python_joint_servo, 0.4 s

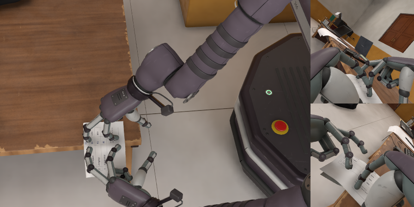R joints -46 86 -32 82 3 -6 26, 667 75 309, 0 0 -100, 97 24 0, 107, tips 16 -36 132, 21 51 140, 3 119 141, -8 24 71, -22 27 64. L joints 49 99 30 61 -124 -59 94, 664 137 326, 0 -100 -9, -97 2 -25, 109, tips 16 37 131, 21 -53 141, 4 -121 141, -8 -24 71, -21 -27 64. Torso joints 152. Camera 730 756 1400, -13 -57 -81, -99 13 6
right.servo_j([-0.800, 1.503, -0.559, 1.423, 0.046, -0.113, 0.454])
right.gripper.move(0.107)
right.move_thumb(0.016, -0.036, 0.132)
right.move_index(0.021, 0.051, 0.140)
right.move_middle(0.003, 0.119, 0.141)
right.move_ring(-0.008, 0.024, 0.071)
right.move_little(-0.022, 0.027, 0.064)
left.servo_j([0.855, 1.728, 0.519, 1.070, -2.163, -1.038, 1.641])
left.gripper.move(0.109)
left.move_thumb(0.016, 0.037, 0.131)
left.move_index(0.021, -0.053, 0.141)
left.move_middle(0.004, -0.121, 0.141)
left.move_ring(-0.008, -0.024, 0.071)
left.move_little(-0.021, -0.027, 0.064)
torso.move(0.152)

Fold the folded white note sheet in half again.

right.servo_j([-0.798, 1.517, -0.549, 1.397, 0.042, -0.086, 0.459])
right.gripper.move(0.108)
right.move_thumb(0.016, -0.038, 0.131)
right.move_index(0.021, 0.053, 0.141)
right.move_middle(0.004, 0.121, 0.141)
left.servo_j([0.784, 1.866, 0.463, 0.836, -2.142, -1.133, 1.679])
left.move_thumb(0.016, 0.037, 0.132)
left.move_ring(-0.008, -0.023, 0.072)
